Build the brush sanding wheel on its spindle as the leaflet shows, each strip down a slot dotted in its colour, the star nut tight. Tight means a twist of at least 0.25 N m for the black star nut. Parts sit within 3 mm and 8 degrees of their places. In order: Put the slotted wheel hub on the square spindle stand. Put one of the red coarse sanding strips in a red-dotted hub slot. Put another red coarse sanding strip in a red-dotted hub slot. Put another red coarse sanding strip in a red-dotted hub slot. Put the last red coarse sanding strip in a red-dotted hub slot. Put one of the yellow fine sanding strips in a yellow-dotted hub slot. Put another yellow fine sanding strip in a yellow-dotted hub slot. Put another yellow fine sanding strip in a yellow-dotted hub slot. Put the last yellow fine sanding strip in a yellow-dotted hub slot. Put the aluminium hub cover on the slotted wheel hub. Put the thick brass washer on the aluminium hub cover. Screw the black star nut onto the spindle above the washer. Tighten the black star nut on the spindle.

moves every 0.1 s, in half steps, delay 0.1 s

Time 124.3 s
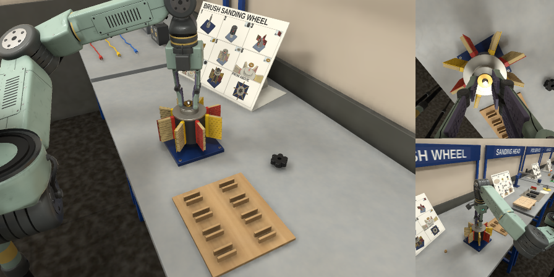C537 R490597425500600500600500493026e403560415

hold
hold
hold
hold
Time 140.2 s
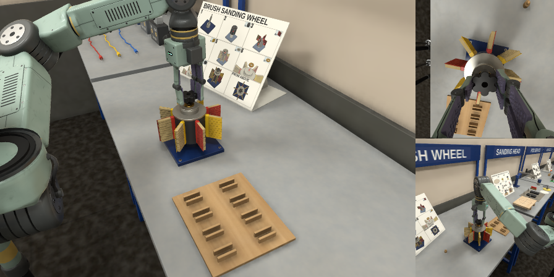C537 R490593425500600500585500553040e404558415

R498500500500612500500e503512505
R498502500500612500500e498498498
R498502500500612500500e502502500
R500500500500612500500e500494498
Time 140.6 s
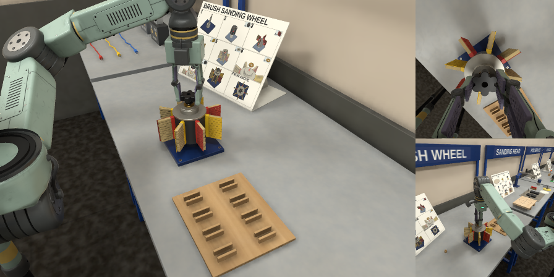C537 R490593425500600500597500475040e405561416

R500502500500612500500
R500502500500612500500e500494498
R500500500500610500500
R500500498500614500500e498494498
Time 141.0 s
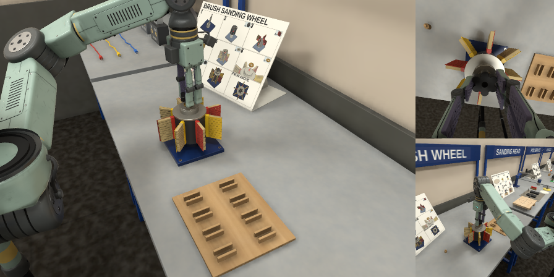C537 R490593425500600500550500413040e405561416

R500500498500612500500e500500500
R500500498500612500500e499492496
R502500498500612500500e502504502
R502502498500612500500e498498500
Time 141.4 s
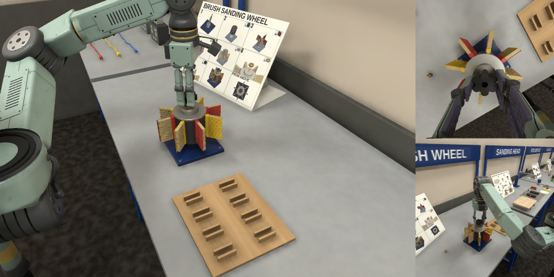C537 R490593425500600500472500404040e405561416

R503502496500614500500e502506502
R503500496500610500500e498498498
R503500496500614500500e500506502
R503502496500614500500e496494497
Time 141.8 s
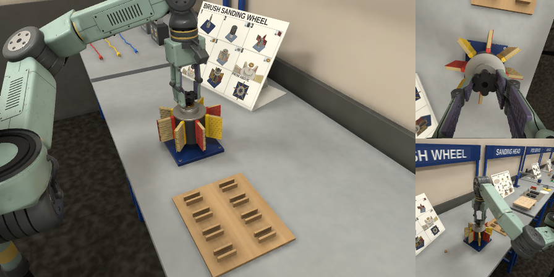C537 R490593425500600500412500453040e405561416

R501502496500614500500
R501502496500612500500e496500499
R501502496500610500500e498502500
R501502496498610500500e496494497
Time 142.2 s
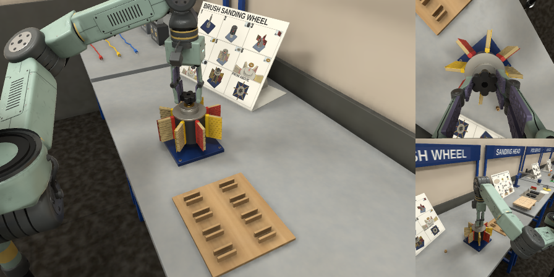C537 R490593425500600500405500532040e405561416

R501502496498612500500e500506502
R499504496500606500500
R499504496500566500500
R499504496498526500500
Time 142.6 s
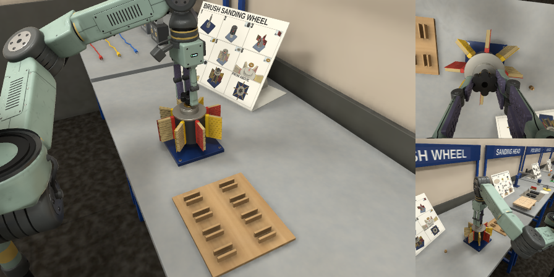C537 R490593425500600500456500590040e405563417

hold
hold
R499504496498500500516
hold
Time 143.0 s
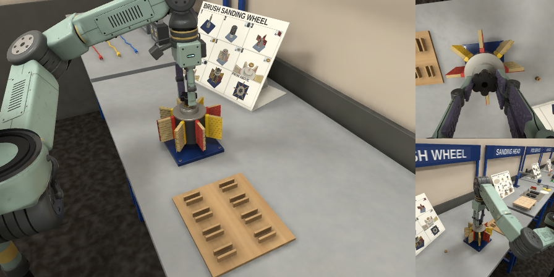C537 R490593425500600500466500594040e406564418

hold
hold
R500498500500492500500
R500498500500454500500
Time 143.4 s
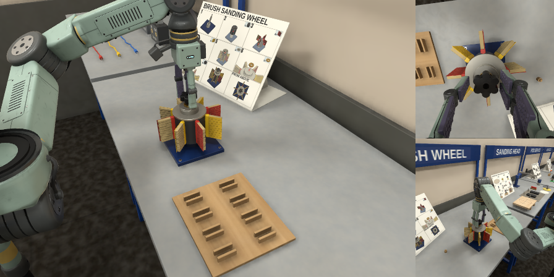C537 R490594425501600500467501594056e406564418

R498498502500414500500
R498500502500392500500e487458480
R498500500500388500500
R500500500500388500500e495480491
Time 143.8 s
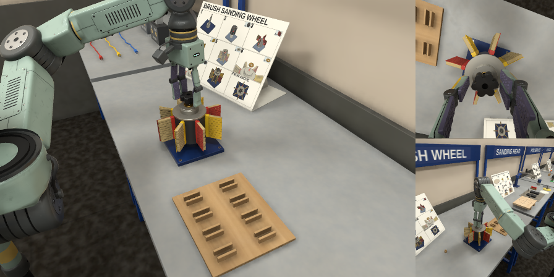C537 R490594425500600500425500566056e404559415

R500498500500388500500e500496498
R500500502500390500500e502504502
R502500500500388500500e502502500
R502500500500390500500e502502502
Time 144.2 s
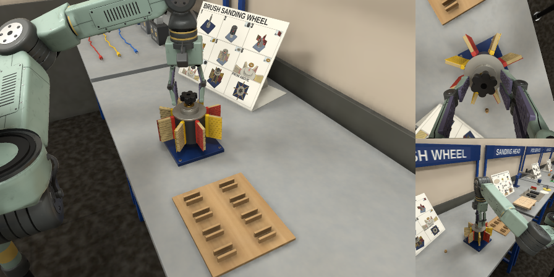C537 R490594425500600500400500491056e403556414

R502500500500390500500e502498500
R500500500500388500500e500500500
R500500500500388500500e500500500
R500498500500390500500e500500500
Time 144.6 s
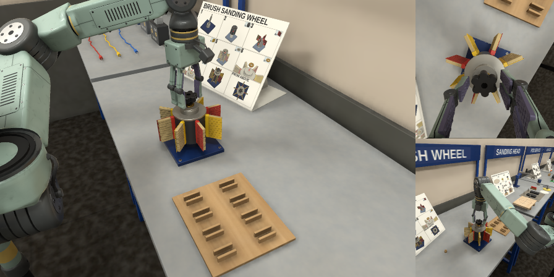C537 R490594425500600500438500422056e404556414

R500498500500388500500e500504502
R500500500500388500500e498500500
R500500500500386500500e498500500
R500500500500386500500e498496498
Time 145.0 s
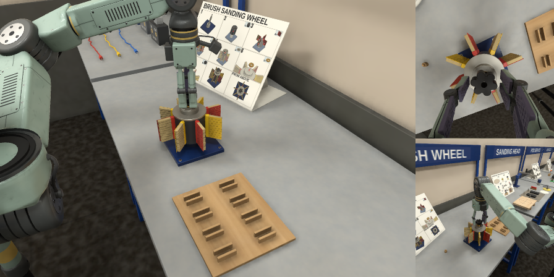C537 R490594425500600500512500401056e404556414

R500500500500390500500e500502500
R500500500500390500500e500502500
R500500500500390500500e500506502
R500500500500388500500e500498500
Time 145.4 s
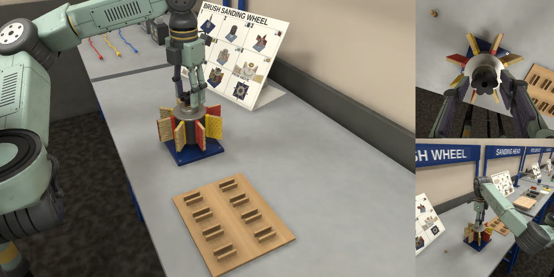C537 R490594425500600500580500440056e404556414

R500500500500388500500e500500500
R500500498500386500500e500496498
R500502500500388500500e500500500
R500500500500390500500e500500500
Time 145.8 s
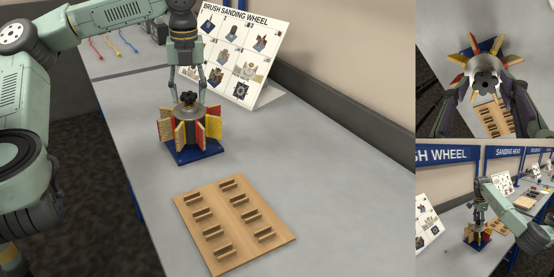C537 R490594425500600500599500517056e404556414

R500500500500396500500e502504502
R500500500500434500500
R500500500500472500500
hold
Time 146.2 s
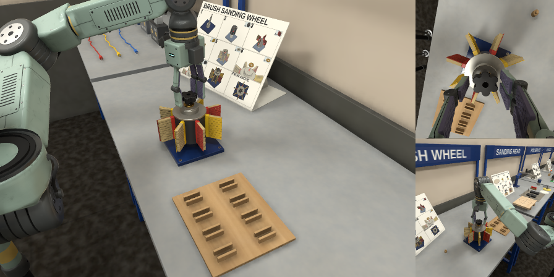C537 R490594425500600500566500575056e404556414

R500500500500500500468
hold
hold
hold
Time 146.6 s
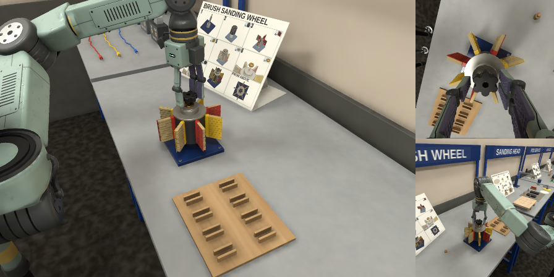C537 R490594425500600500564500577048e403556414

hold
hold
hold
hold
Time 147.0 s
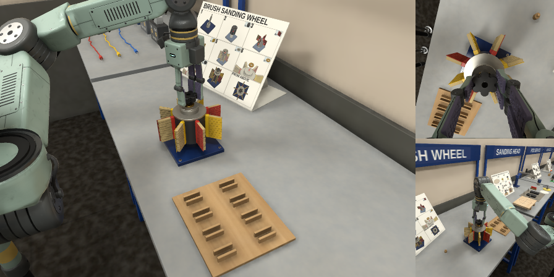C537 R490594425501600500564499577040e403556414

R498500498500508502500
R498500500500546502500e506524513
R498500500500588502500
R498500500500608502500e505518509
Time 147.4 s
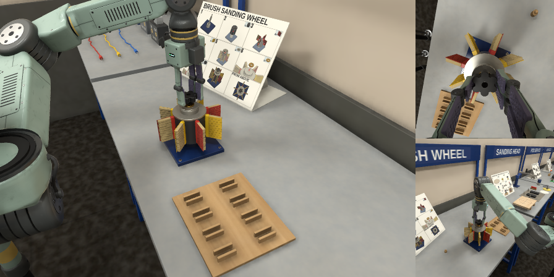C537 R490594425500600500573500568040e404558415

R498500500500612502500e503510505
R498502500500614502500e500496498
R500502500500614502500e502500500
R500502500500612502500e500494498
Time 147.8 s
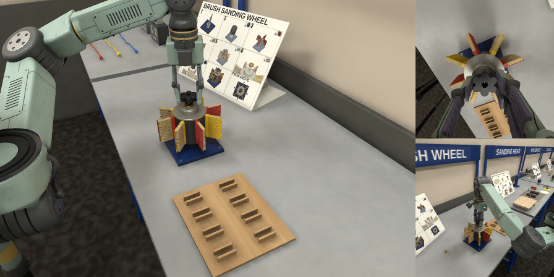C537 R490594425500600500600500494040e405561416

R500502500500612500500
R500502500500614500500e500496498
R500502500502614500500
R500502500502612500500e498494498
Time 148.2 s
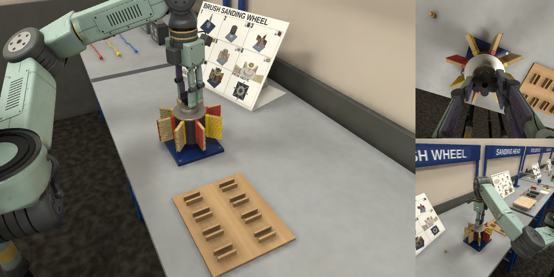C537 R490594425500600500565500424040e405561416

R500500500500612500500e502500500
R500500500500612500500e499490496
R500500500502612500500
R500500500502612500500e500498500
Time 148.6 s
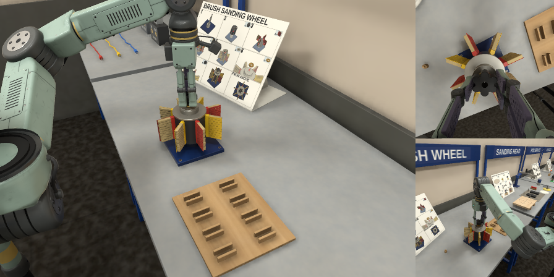C537 R490594425500600500489500401040e405561416

R500500500502612500500e500502500
R500502498500614500500e496496497
R500502498500612500500e500504502
R500502498500610500500e496496497
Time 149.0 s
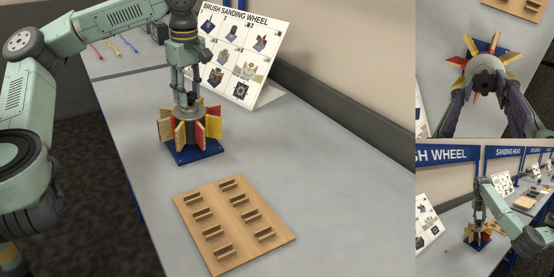C537 R490594425500600500420500440040e405561416

R500502498500614500500e500504502
R500502498500614498500e496498497
R500502498500614498500e500506502
R501502496500614500500e498500500
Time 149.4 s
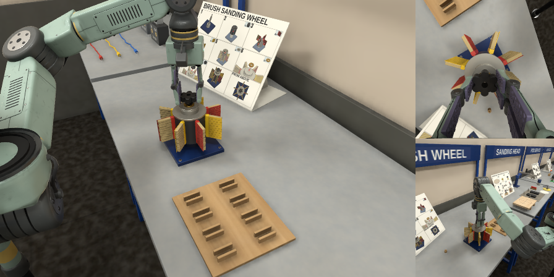C537 R490594425500600500401500516040e405561416

R501502496500612500500e499508504
R501502496498612498500
R498502498498608500500e505524509
R498500498500568500500
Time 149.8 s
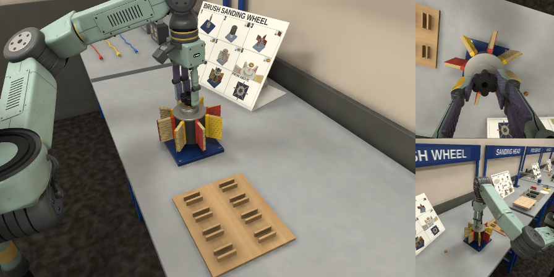C537 R490594425500600500444500583040e406563417

hold
R498500498498504500500
hold
hold
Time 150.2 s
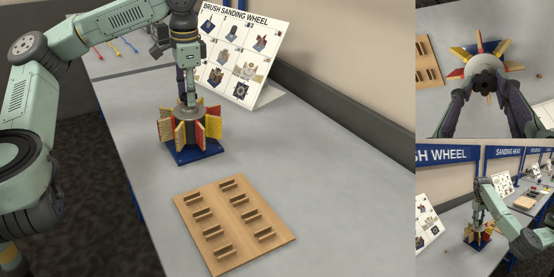C537 R490594425500600500472500596040e406564418

R498500498498500500516
hold
hold
hold
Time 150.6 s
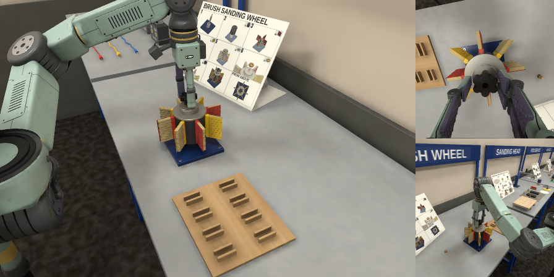C537 R490594425500600500472500596052e406564418

R502500500500492500500
R500500500500454500500
R500500500500414500500e488464484
R498500500500392500500
